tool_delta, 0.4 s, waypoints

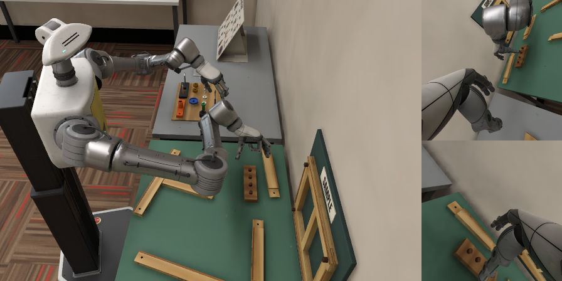R 173 1026 991, 9 95 -31, 100 -8 4, 103, tips 9 -8 133, 26 110 135, 6 112 135, -11 43 71. L 29 918 1265, 28 95 13, -76 14 64, 64, tips 12 -11 134, 26 -91 136, 7 -90 135, -11 -43 71. Base. Camera 1137, 0 69 72, 100 -1 0

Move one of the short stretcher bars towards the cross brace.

R525570540500500499475t502510500i500483500m500483500r500500500 L500499500500500500499t500500500i500500500m500500500r500500500
